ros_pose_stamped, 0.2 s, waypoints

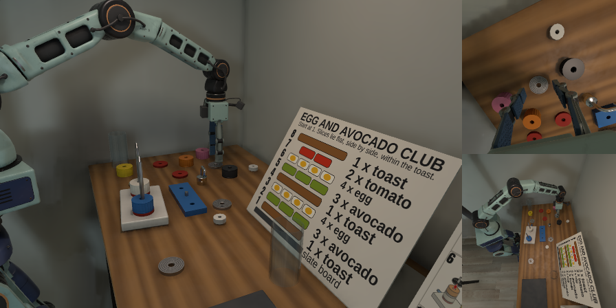R 676 -53 51, -1 0 -100, -49 -87 0, 68. Base. Camera -108 -864 452, 68 65 -34, 69 -73 1
pose: {position: {x: 0.6757, y: -0.0527, z: 0.0505}, orientation: {x: 0.968, y: -0.251, z: -0.006, w: 0.000}}
gripper: {position: 0.0677}
base: {forward: 0.0000, left: 0.0000, turn_left: 0.000}

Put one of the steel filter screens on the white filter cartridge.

pose: {position: {x: 0.6755, y: -0.0523, z: 0.0390}, orientation: {x: 0.968, y: -0.253, z: -0.001, w: 0.002}}
base: {forward: 0.0000, left: -0.0002, turn_left: 0.000}
